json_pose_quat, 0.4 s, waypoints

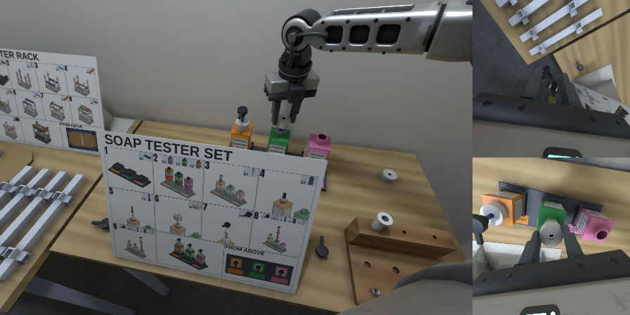R 506 -275 180, 0 0 -100, -13 -99 0, 38. L 438 381 253, 0 0 -100, 35 -94 0, 32. Base. Head -17 49. Camera 115 -23 535, 63 -20 -75, -30 -96 0
{"right": {"position": [0.506, -0.275, 0.180], "rotation": [0.001, -0.998, 0.065, -0.001], "gripper": 0.038}, "left": {"position": [0.438, 0.381, 0.253], "rotation": [0.000, -0.984, -0.177, 0.002], "gripper": 0.032}, "base": [0.000, 0.000, 0.000], "head": [-0.301, 0.850]}

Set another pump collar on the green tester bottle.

{"right": {"position": [0.506, -0.274, 0.172], "gripper": 0.027}}
